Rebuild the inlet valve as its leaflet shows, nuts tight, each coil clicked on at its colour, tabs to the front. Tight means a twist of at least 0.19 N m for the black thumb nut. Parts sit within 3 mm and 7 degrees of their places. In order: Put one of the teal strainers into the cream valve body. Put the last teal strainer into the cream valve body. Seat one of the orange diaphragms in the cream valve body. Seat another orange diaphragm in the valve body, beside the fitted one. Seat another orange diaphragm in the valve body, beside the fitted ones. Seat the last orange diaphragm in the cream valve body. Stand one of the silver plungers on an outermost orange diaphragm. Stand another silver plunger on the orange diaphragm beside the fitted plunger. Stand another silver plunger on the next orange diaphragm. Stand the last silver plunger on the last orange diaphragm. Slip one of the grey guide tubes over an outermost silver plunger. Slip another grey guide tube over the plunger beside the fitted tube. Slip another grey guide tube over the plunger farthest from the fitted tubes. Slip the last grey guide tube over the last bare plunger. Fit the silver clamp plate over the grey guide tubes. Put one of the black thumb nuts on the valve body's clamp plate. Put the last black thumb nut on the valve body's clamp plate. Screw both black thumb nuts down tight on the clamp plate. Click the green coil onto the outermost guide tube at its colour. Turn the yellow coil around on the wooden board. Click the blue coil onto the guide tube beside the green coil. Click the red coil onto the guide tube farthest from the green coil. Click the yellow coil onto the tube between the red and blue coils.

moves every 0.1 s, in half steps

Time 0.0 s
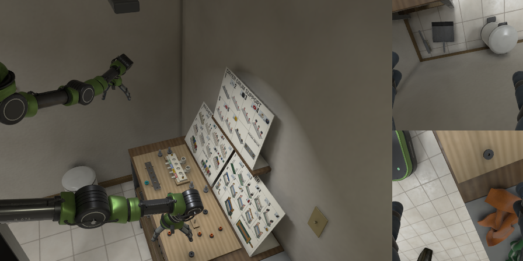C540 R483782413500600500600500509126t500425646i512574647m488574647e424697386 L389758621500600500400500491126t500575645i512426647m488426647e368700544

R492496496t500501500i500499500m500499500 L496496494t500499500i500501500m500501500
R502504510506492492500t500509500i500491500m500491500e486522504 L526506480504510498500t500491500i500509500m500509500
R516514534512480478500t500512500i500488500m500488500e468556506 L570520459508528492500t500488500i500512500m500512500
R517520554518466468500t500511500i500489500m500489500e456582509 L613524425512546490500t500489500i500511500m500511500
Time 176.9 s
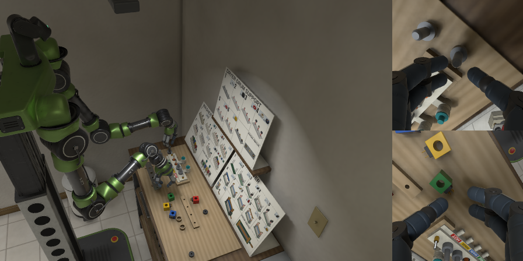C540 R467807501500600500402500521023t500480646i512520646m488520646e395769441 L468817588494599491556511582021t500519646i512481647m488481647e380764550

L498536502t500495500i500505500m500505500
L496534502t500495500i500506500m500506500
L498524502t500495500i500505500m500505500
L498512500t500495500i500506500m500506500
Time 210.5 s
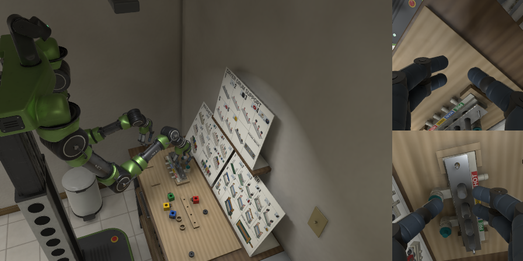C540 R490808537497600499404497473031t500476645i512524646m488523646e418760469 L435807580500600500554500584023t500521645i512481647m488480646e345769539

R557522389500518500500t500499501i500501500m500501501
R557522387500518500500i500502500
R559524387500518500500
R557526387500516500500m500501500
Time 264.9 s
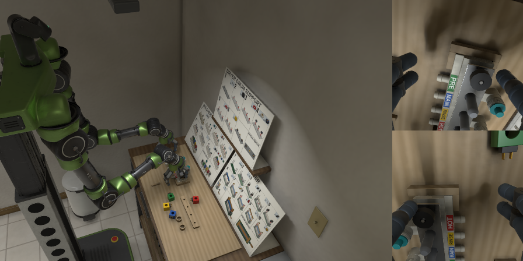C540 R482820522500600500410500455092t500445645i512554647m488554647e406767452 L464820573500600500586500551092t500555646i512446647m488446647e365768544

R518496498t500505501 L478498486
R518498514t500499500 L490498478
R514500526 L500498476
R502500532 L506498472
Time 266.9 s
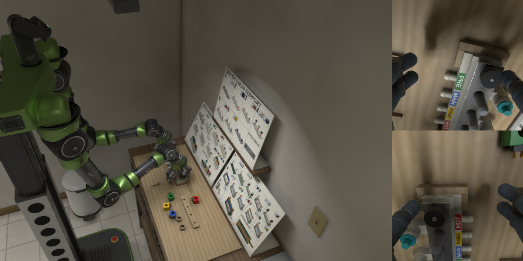C540 R485820525500600500410500456091t500446646i512554647m488554647e408766454 L463820570500600500586500551097t500560645i512446647m488446647e363768543

R492496534 L508500470t500495501
R480498528 L510500470t500493501
R476498518 L510498474t500492501
R474498500 L514498484t500492501
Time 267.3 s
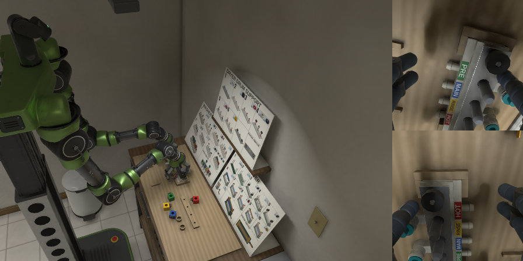C540 R482820529500600500410500455092t500445646i512554647m488554647e409766457 L465820565500600500586500551091t500554646i512446647m488446647e364768542

R478498486 L518498498
R488500478 L518500514t500501500
R498502476 L512500526t500503500
R504502474t500503500 L500498534
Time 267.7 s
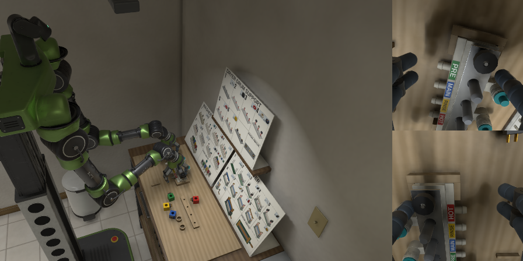C540 R481820527500600500411500455096t500441645i512554647m488554647e407767454 L468820569500600500586500551091t500554646i512446647m488446647e367767543

R506500470 L488498534
R506500470t500505501 L478498526
R506500472t500506501 L472498516
R512498484 L472498500
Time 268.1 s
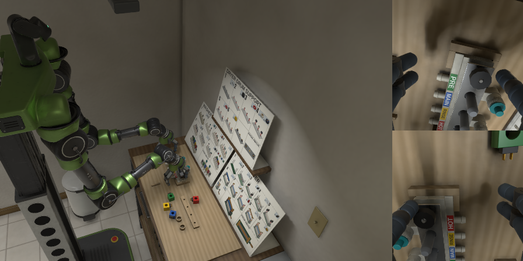C540 R482820522500600500410500455092t500445646i512554647m488554647e406767452 L464820573500600500586500551092t500555646i512446647m488446647e365768544

R516498498t500503500 L476500488
R518498514t500499500 L488500480
R514500526 L498500476
R504498534 L504500472t500497500
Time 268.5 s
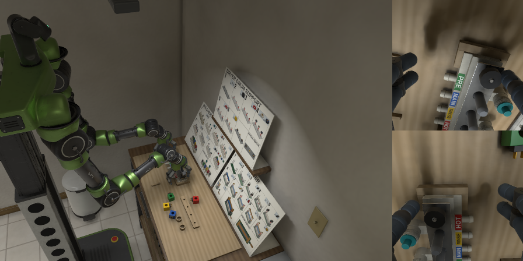C540 R485820525500600500410500456091t500446646i512554647m488554647e408766454 L463820570500600500586500551097t500560645i512446647m488446647e363768543

R494496536 L508498470t500495500
R490496524 L508498470
L510498474t500492501
R496498502 L514498484
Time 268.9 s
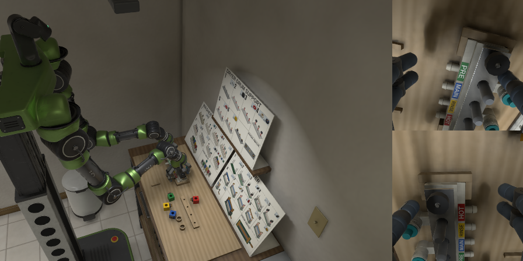C540 R484820529500600500410500456092t500445646i512554647m488554647e410765457 L465820566500600500586500551092t500555645i512446647m488446647e364768542

L518498498t500494501
L518500514t500499500
L512502528t500502500
L500498534t500503500
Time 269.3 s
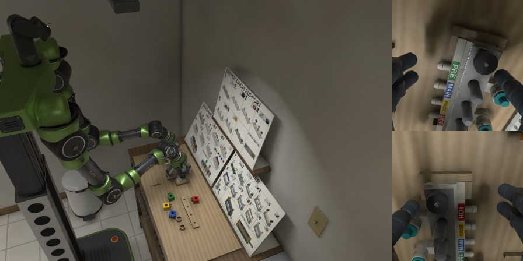C540 R484820529500600500410500455092t500445646i512554647m488554647e410765457 L468820569500600500586500551090t500553646i512446647m488446647e367767543

L490496534
L488496522
hold
hold
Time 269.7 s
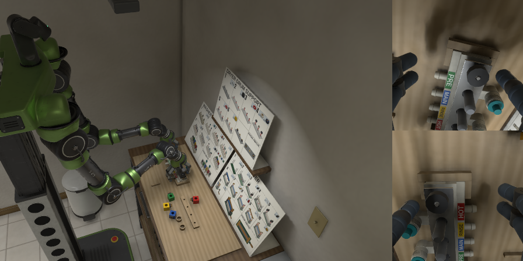C540 R484820529500600500410500455092t500445646i512554647m488554647e410765457 L466820572500600500586500551092t500555646i512446647m488446647e367768544

hold
R488500502
R476500504
R470500496
